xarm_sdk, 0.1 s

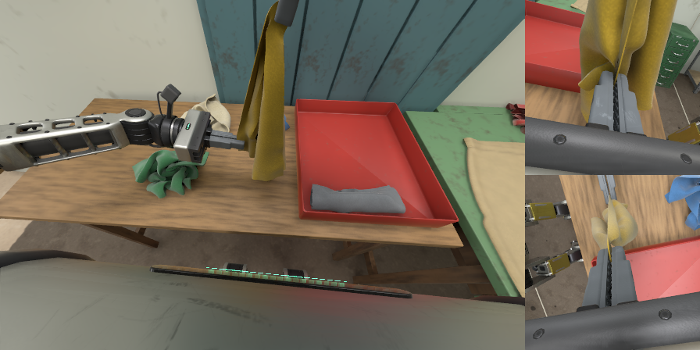R 376 3 1201, -1 25 -97, 100 3 0, 2. L 373 82 974, 3 -98 -17, -100 -3 0, 2. Base. Head 5 58. Camera 109 6 1269, 53 5 -85, 9 -100 0
right.set_servo_cartesian([375.8, 2.5, 1200.7, -179.9, -14.6, 91.6])
right.set_gripper_position(15)
left.set_servo_cartesian([373.5, 81.8, 974.5, -178.7, -80.2, -89.4])
left.set_gripper_position(16)
base.move(0.0, 0.0, 0.0)
head.move(5.1, 57.9)

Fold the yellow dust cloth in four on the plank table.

right.set_servo_cartesian([376.0, 2.0, 1201.5, -179.9, -14.8, 91.6])
right.set_gripper_position(29)
left.set_servo_cartesian([373.7, 82.0, 973.6, -179.0, -80.1, -89.3])
left.set_gripper_position(0)
base.move(-0.1, 0.0, 0.0)
